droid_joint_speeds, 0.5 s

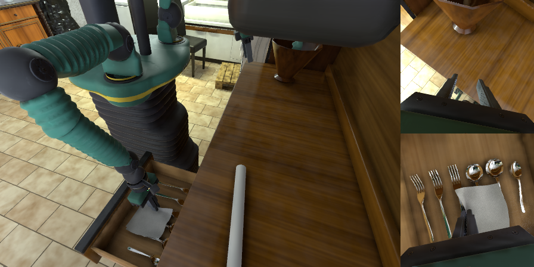R joints 82 76 18 119 18 -18 -94, 252 -439 40, 21 0 -98, -1 -100 0, 2. L joints 14 8 7 133 -18 20 33, 439 269 385, 31 13 -94, 40 -91 0, 50. Torso joints 768. Camera 513 -698 751, -23 69 -69, 94 33 2

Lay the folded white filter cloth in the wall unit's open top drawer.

[-0.01, 0.02, 0.01, 0.06, -0.01, -0.07, 0.02, 0.60, 0.00, 0.00, 0.00, 0.00, 0.00, 0.00, 0.00, 0.54, 0.000]
